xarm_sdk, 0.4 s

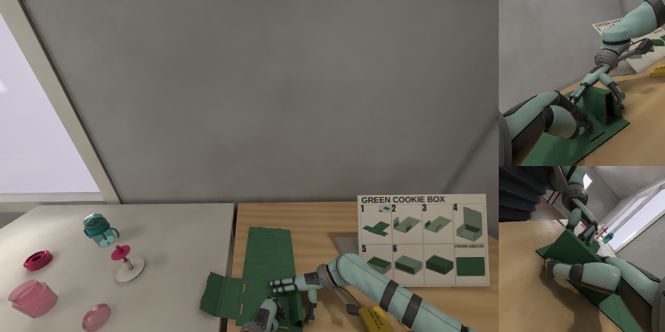R 436 -94 753, -6 25 -97, 2 97 25, 81, tips 76 23 79, 23 119 83, 2 128 87. L 376 -43 777, 27 -48 -84, -94 8 -34, 0, tips 11 -40 102, 18 -38 104, 3 -42 104. Base. Camera 158 12 1383, 87 11 -48, 12 -99 -2
right.set_servo_cartesian([436.4, -93.8, 753.5, 165.7, -3.8, -180.0])
right.set_gripper_position(850)
right.move_thumb(75.9, 23.0, 79.4)
right.move_index(22.6, 119.3, 83.2)
right.move_middle(2.4, 128.3, 86.7)
left.set_servo_cartesian([375.5, -43.2, 777.3, -157.7, -25.4, -104.6])
left.set_gripper_position(0)
left.move_thumb(10.6, -39.8, 102.4)
left.move_index(17.6, -38.1, 104.0)
left.move_middle(3.5, -41.5, 104.1)
base.move(0.0, 0.0, 0.0)

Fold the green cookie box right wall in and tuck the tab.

right.set_servo_cartesian([435.5, -94.4, 746.2, 165.8, -3.9, -179.8])
right.move_thumb(75.8, 23.0, 79.6)
right.move_index(23.0, 121.5, 80.3)
right.move_middle(2.2, 128.8, 86.4)
left.set_servo_cartesian([376.0, -66.8, 773.1, -158.1, -25.9, -104.7])
left.move_thumb(14.3, -50.8, 97.9)
left.move_index(16.7, -31.0, 100.9)
left.move_middle(3.6, -36.1, 102.3)
